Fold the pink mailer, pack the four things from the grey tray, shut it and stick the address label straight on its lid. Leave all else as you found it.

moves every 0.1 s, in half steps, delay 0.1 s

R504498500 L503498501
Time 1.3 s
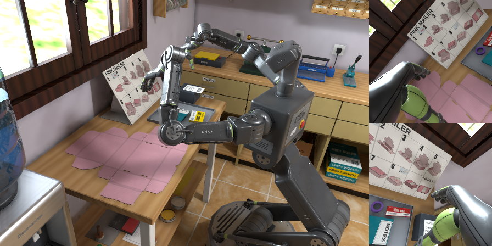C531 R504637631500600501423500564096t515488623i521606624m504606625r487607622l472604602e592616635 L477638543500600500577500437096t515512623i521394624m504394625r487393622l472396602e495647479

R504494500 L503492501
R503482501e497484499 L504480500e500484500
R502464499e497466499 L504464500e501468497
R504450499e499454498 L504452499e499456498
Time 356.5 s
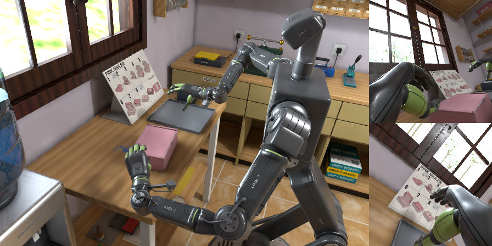C531 R498665582438574527432432527093t515492624i521601625m504601625r487601622l473600605e584612616 L471670474503536593538586465028t515475624i521432625m504432625r487431622l472429609e543661391

R542494586505502503500
R546494585505502503500
R550496585504502501500
R553498582506502500500
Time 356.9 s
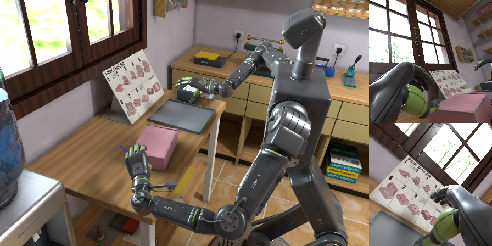C531 R507664601437572531433430526093t515492624i521601625m504601625r487601622l473600605e606612621 L472670475503536593538586465028t515475624i521432625m504432625r487431622l472429609e543661391

R555498580507504502500
R557498579505504503500
R557498579505502503500
R556498577505502503500
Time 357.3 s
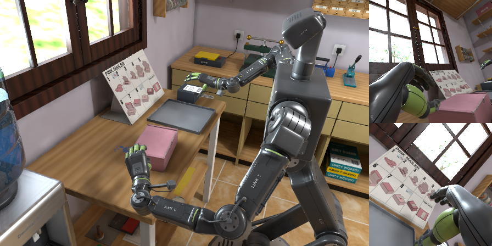C531 R518664619437570535434429524093t515492624i521601625m504601625r487601622l473600605e626612620 L472670475503536593538586465028t515475624i521432625m504432625r487431622l472429609e542661391

R555500574505502503500
R559504572507504502500
R562508569507506504500
R564512569506506505500
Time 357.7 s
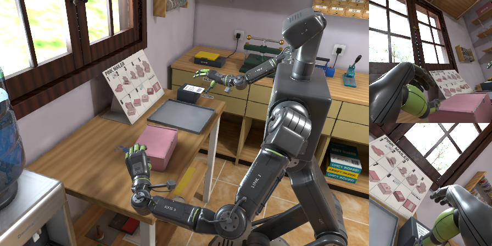C531 R531665635437567540436426522093t515492624i521601625m504601625r487601622l473600605e641612616 L472670475503536593538586465028t515475624i521432625m504432625r487431622l472429609e542661391

R563514567506504505500e537504483
R551512554506504505500
R538510537
R520502517
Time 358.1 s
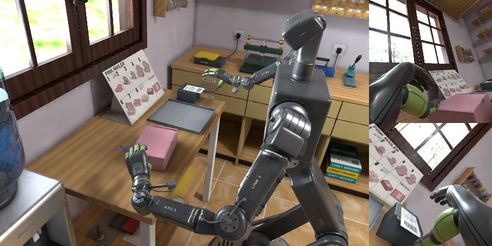C531 R542668648436563544439423521093t515492624i521601625m504601625r487601622l473600605e649612612 L472670475503536593538586465028t515475624i521432625m504432625r487431622l472429609e542662391

hold
hold
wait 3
R499496496
hold
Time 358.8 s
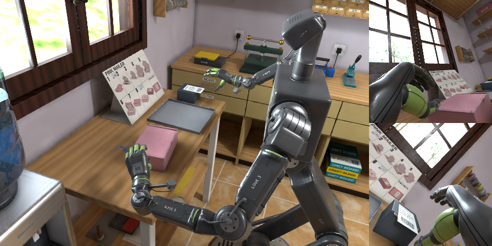C531 R544668650436563544439423521093t515492624i521601625m504601625r487601622l473600605e650612612 L472670475503536593538586465028t515475624i521432625m504432625r487431622l472429609e542662391

hold
hold
R500512500504502507500t500513500i500487500m500488500r500489500l500490504
R501530502506502513500l500489504e454500522
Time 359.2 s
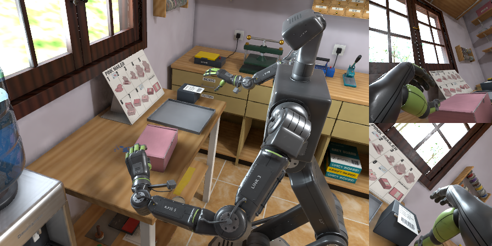C531 R544668650436562545440423521092t515493624i521600625m504600625r487601622l473599605e649612612 L472670475503536593538586465028t515475624i521432625m504432625r487431622l472429609e542662391

R497546505508502519500t500511500i500489500m500489500r500489500l500488503
R496552507509502524500t500511500i500488500m500488500r500489500l499490500
R492550509510502528500t500513500i500488500m500488500r500488500
R490544507510502528500t500511500i500489500m500488500r500488500l499496498e394546516
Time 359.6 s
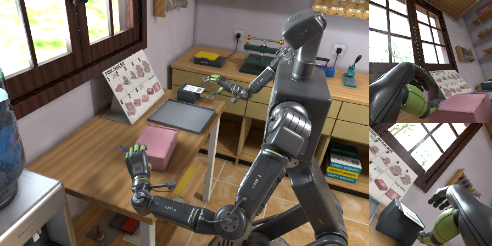C531 R543678651428549549453413517057t515510625i521582626m504583626r488584622l473580611e635614618 L472670475503537593538586465028t515475624i521432625m504432625r487431622l472429609e542661391

R487534506510502526500t500510500i500493500m500489500r500488500l500493499
R489526505509504524500t500508500i500495500m500494500r500495500l500495500e439558497
R481510506507504517500t500503500i500495500m500496500r500495500l500495500
R478504509504502507500i500499500m500499500
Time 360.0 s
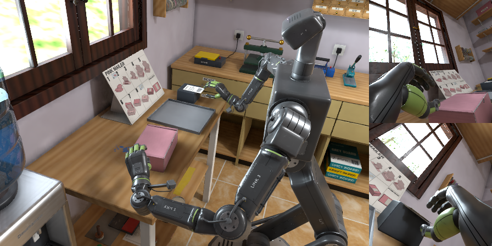C531 R539685653421531552471405511034t515522625i521572625m504571626r488572622l473574609e616624620 L471670475503537593538586465028t515475624i521432625m504432625r487431622l472429609e542661391

R470498513501500504500t501506499i500496499m500497499e484520494
R466500512501500504500t500501500i500499500m500499500
R472500510t500506499i500496500m500498500
R477498507t500499500i500501500m500501500
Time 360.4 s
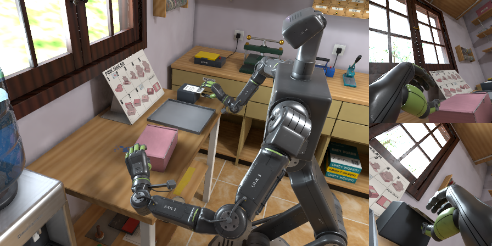C531 R532685656420527553474404510029t515525624i521569625m504569625r488570622l472572609e611629618 L471670475503536593538586465028t515475624i521432625m504432625r487431622l472429609e542661391

Ri500501500
R498494499
R501496498
hold
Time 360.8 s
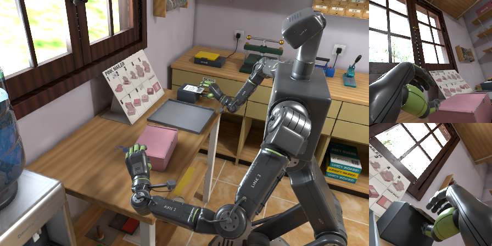C531 R530685657420527553474404510030t515525624i521569625m504570625r488570622l472572609e609630618 L472670475503536593538586465028t515475624i521432625m504432625r487431622l472429609e542661391

hold
hold
hold
R504498499501500502500
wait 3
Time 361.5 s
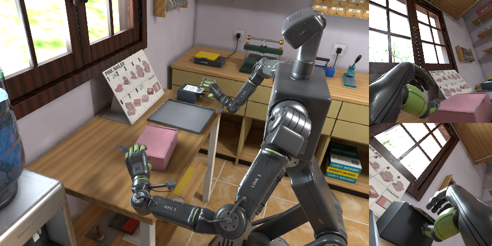C531 R530685657420527553475404510030t515525624i521569625m504570625r488570622l472572609e609631618 L472670475503536593538586465028t515475624i521432625m504432625r487431622l472429609e542661391

Rt500504500i500495500m500495500r500494500l500495500
hold
Rt500504500i500495500m500495500r500494500l500495500
Rt500503500i500495500m500495500r500494500l500495500
Rt500503500i500495500m500495500r500494500l500495500
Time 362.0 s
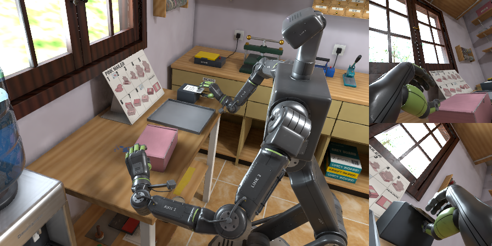C531 R530685657420527553475404510020t515529624i521564625m504564625r488563622l472566609e609631618 L472670475503536593538586465028t515475624i521432625m504432625r487431622l472429609e542661391

Rt500503500i500495500m500495500r500494500l500495500
Rt500504500i500495500m500495500r500494500l500495500
Rt500504500i500495500m500495500r500494500l500495500
Rt499504500i500494500m500495500r500495499l500495500
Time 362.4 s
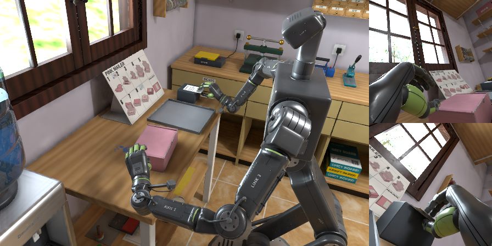C531 R530685657420527553475404510010t516533624i521557626m504558625r487555622l472560609e609631618 L472670475503536593538586465028t515475624i521432625m504432625r487431622l472429609e542661391

Rt499504500i500494500m500495500l500495500
Rt500504500m500495500l500496500
Rt500504500i500499499l500497500
Rt500505500m500500499
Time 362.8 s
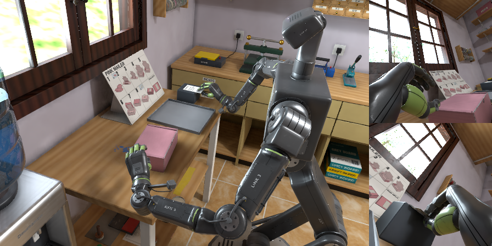C531 R530685657420526553475404510000t515538624i521553626m504552626r487551621l472554609e609631618 L472670475503536593538586465028t515475624i521432625m504432625r487431622l472429609e542661391

Rt500505500
Rt500504499i499496499m500497499r500496500l500496500
Rt501513495i499491497m500494498
Rt503521490i499486494m500491496r501497499
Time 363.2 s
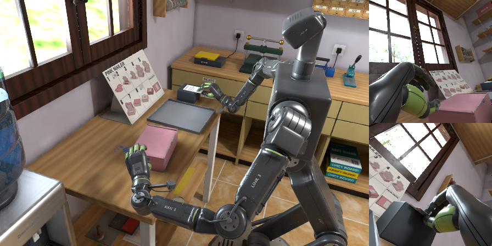C531 R530685657420526553475404510000t515539625i521553626m504553626r487550622l472551609e609631618 L471670475503536593538586465028t515475624i521432625m504432625r487431622l472429609e542661391

Rt503525488i499486494r501496498
Rt503525488
R505494496t503524489r500497499
R509490495
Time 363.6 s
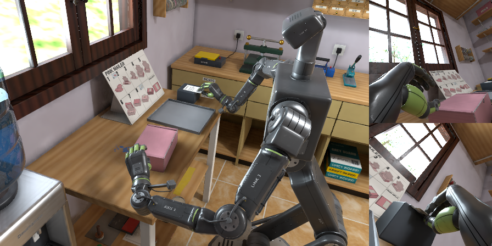C531 R530685657420526553475404510000t515541624i521552625m503551625r487549621l472549609e609631618 L471670475503536593538586465028t515475624i521432625m504432625r487431622l472429609e542661391

R511486495
R514484492m502493497r501496498
R512480492500500500500
R511480495499500498500
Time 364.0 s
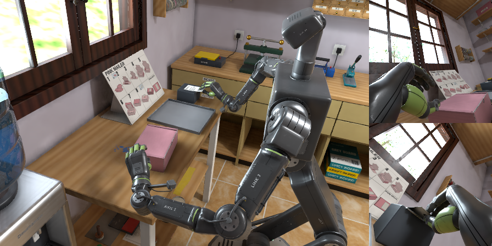C531 R532682656420527553475404510000t515542624i521552625m504551625r487548621l472549609e612629619 L472670475503536593538586465028t515475624i521432625m504432625r487431622l472429609e542661391

R511478495
R512472492499500498500t502522490i498486494m500492496r500499500
R514466490499500498500
R516464489499500498500
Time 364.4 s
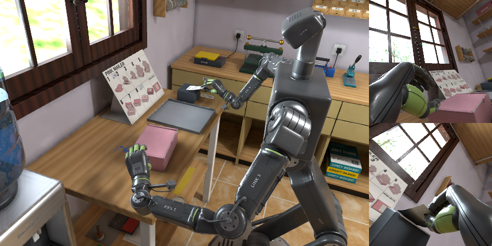C531 R534677655420528553473404510000t515542623i520552625m505551626r488546620l472549609e617624619 L471670475503536593538586465028t515475624i521432625m504432625r487431622l472429609e542661391

R514466490499500498500
R510472491
R507480494
R503488497500498500500
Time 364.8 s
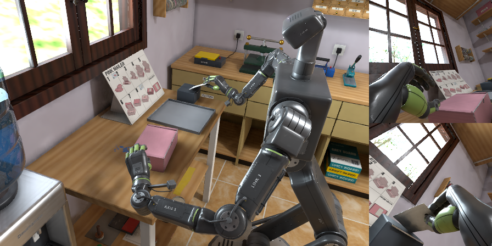C531 R537672653421530553472405511000t515542623i519552625m504551625r488546620l472549609e623619620 L472670475503536593538586465028t515475624i521432625m504432625r487431622l472429609e542661391

hold
Rt502521491i501485494r500499500
hold
Lt504498501i500496501m500499501
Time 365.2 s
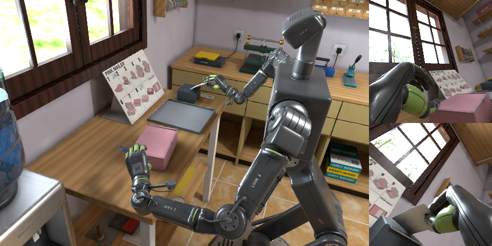C531 R537671653420530553472405511000t515542623i519552626m504551626r488546621l472549609e624618620 L471670475503536593538586465028t515475624i521432625m504432625r487431622l472429609e542661391

Lt528485498i501477500m500486504r500495501l500499500
Lt547466485i503450491m500460503r499475502l497491500
Lt545449468i504442479m500432487r497447493l493474495
Lt519442457i504453473m501436476r496437478l490460485
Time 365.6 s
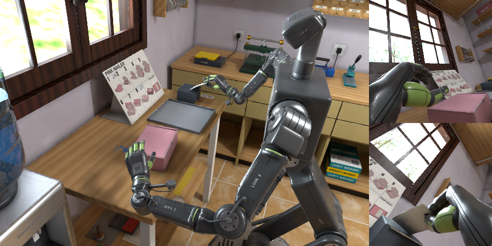C531 R537671653420530553472405511000t515542624i519552626m504551626r488545620l472549609e624618620 L471670475503536593538586465040t555452617i523394622m504402630r486414624l470423609e542661391

Lt494454464i502476482m501463479r497457479l492463480
Lt486475481i501488489l496477483
Lt491493496i499500500m500499499r500496496
Lt497507506i494522518m499521514r500506505l499498498
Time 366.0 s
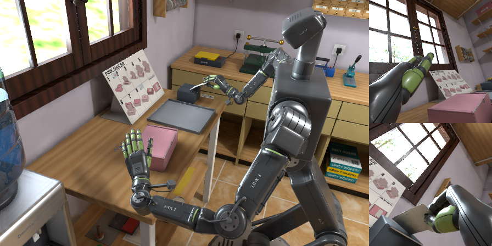C531 R537671653420530553472405511000t515542624i519552626m504551626r488545620l472549609e624618620 L471670475503536593538586465030t560399576i526358598m505352607r483360603l461381589e542661391

Lt494521512i491555530m499568516r502550518l501517511
Rt501520491i500485493r501499500 Lt484534511i492580522m501596483r506590497l509560512
Lt472543500i497566507m502575456r507585458l515577483
Lt473536494i500536498m502533458r504545451l513556462
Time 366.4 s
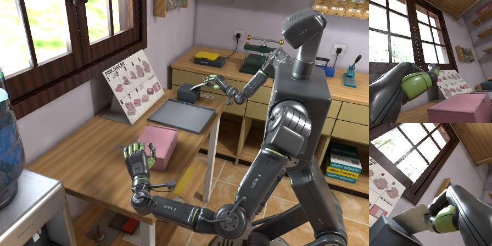C531 R537671653420530553472405511000t515542624i519552626m504551626r488545621l472549609e624618620 L471670475503537593538586465000t546425589i516426629m504441609r488436612l467424603e542661391

Lt482522494l509520463
Lt491507496i500504499m501502493r500501492
Lt497502498i501503499m500501497r500500494l501500494
R501492496 Lt498502499i501503499m500499496
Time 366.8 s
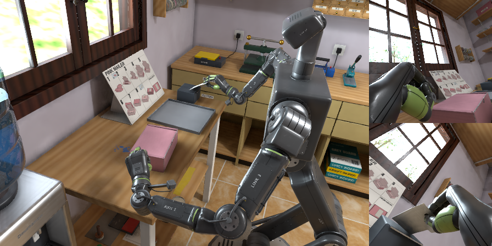C531 R537671653420530553472405511000t515542623i519552625m504551626r489544621l472549609e624618620 L471670475503536593538586465000t523453582i517449625m506457577r490460570l477462561e542661391

R500484492 Lt498502499i500502500
R500472485
R501462475 Lt499501499
R499462467
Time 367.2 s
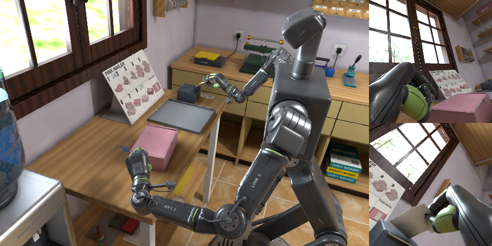C531 R537667651420530553472405511000t515542623i519552625m504551626r489544621l472549609e626617619 L471670475503536593538586465000t521456581i517452624m506456574r490460566l478461560e542661391

R494472464t501519491i501484493m500491495
R488482460502500499500
R484488453504498501500i499486494
R479488444t500521491i496491496m502492495 L500496500499500502500
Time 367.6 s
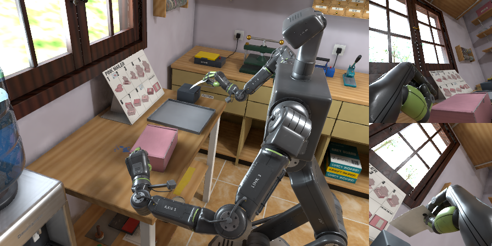C531 R535662643421530553471405510000t515541624i524550625m503551625r489544621l472549609e630615619 L472670475503536593538586465000t521456580i517453624m506456574r490460566l478461560e542661391

R475490436502496501500 L501494502497500503500
R470492432504496501500i498489495 L500490506492502502500
R466496427504498501500t501520492i498487495m500490495 L501488510488504503500
R463496423504498501500 L500486513487506504500
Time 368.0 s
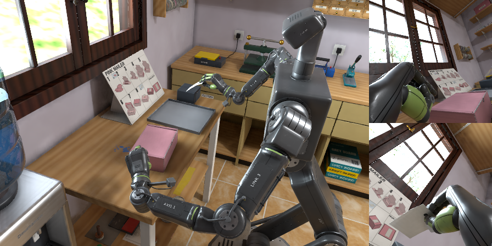C531 R529660629419528552472404507000t514542623i521552625m505552625r489544621l472549609e626617620 L471669476504540591536585461000t521456580i517453624m506456574r490460566l478461560e542660391

R461496422504496501500 L498486513487506504500
R459496423i500485493m501491495e444524502 L498488513487504504500
R456496419502498501500 L498488513487504504500
R455494417505498503500 L498488515487504504500
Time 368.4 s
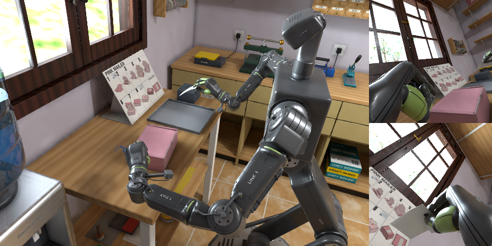C531 R520660613418526551472404504000t514541624i523551626m503551625r489544621l472549609e616622620 L471667479506549587532581452000t521456580i517453624m506456574r490460566l478461560e538656390

R459496416505496503500t501521491i497490495 L497488518487504506500
R463500417 L497492518487504506500
R464498419502498501500 L497494518487506504500
R467498422504498501500e433528478 L497496518487506504500
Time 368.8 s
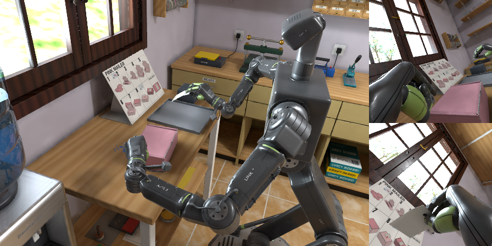C531 R510660595417524551473404501000t514541624i523551625m502551625r489544621l472549609e602629618 L470666483507558581528577443000t521456580i517453624m506456574r490460566l478461560e533653390

R469498424504498501500 L497496520487504504500
R470496419504496501500t502520491i497488495 L497496520487504504500
R468498411e431534462 L498498521487504504500
R466498406504498501500 L496498522487504504500
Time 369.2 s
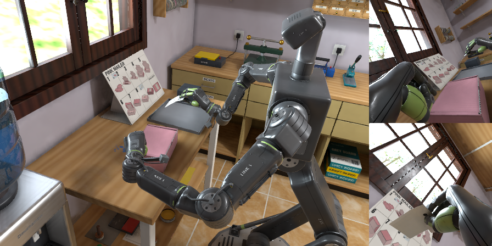C531 R503660577416522550474404498000t514542624i522552625m502551625r489544621l472549609e588636612 L469666487508566574523571434000t521456580i517453624m506456574r490460566l478461560e529649392

R465498402504496501500i498486494 L494498523487504506500
R465500402e445550441 L492500523487504506500
R467500401502498499500e454556436 L495502524487506504500
R468500403504498501500e459554433 L495502526487506504500
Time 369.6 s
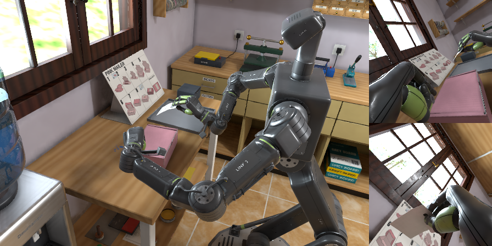C531 R495660556415521549474404495000t514541624i522551625m502551625r489544621l472549609e574645601 L467667492508573567519565427000t521456580i517453624m506456574r490460566l478461560e524646396

R468498405504496501500 L493502527487504504500
R470500411504496501500 L494502529485504504500
R473500420e456516436 L494506529485504506500
R478502431502496501500 L494506531487504506500
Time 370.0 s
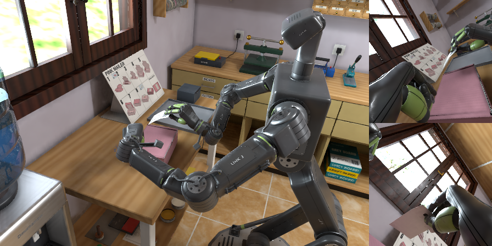C531 R488660536414519548474404491000t514541624i522551625m502551625r489544621l472549609e565655586 L465668497508580559514557419000t521456580i517453624m506456574r490460566l478461560e519643401

R483502442504496501500 L492508531487504504500
R490504459 L492508531487506504500
R495504474502498499500t503520492m502490495 L492508531487506504500
R499506488502498499500 L494508529487504506500
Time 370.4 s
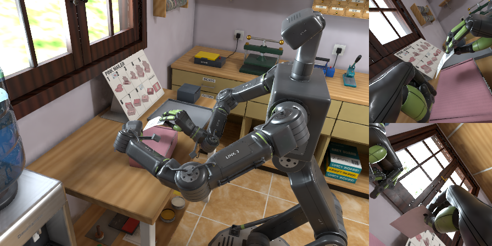C531 R484661524414517547475404489000t514541624i522551625m502551625r489544621l472549609e559657575 L463671503508586550509550414000t521456580i517453624m506456574r490460566l478461560e515640408

R501510498 L495506524491502505500
R502508501500498500500 L498502515494502502500
L500498506
hold
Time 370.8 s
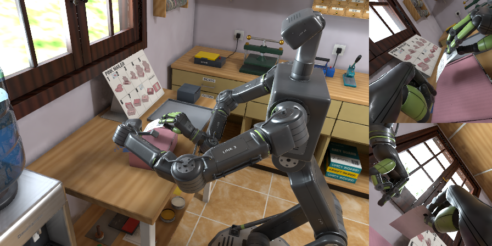C531 R483663523413517546475404488000t514541624i522551625m502551625r489544621l472549609e559658574 L461672507507589545506545411000t521456580i517453624m506456574r490460566l478461560e512638414

L504498501
hold
hold
Rm503490494 L502498501
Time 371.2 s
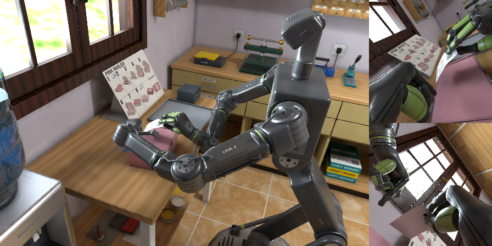C531 R483663523413517546474404488000t514541624i522551625m502551625r489544621l472549609e559658574 L461672507507589545506545411000t521456580i517453624m506456574r490460566l478461560e512638414

hold
R502498506
hold
hold
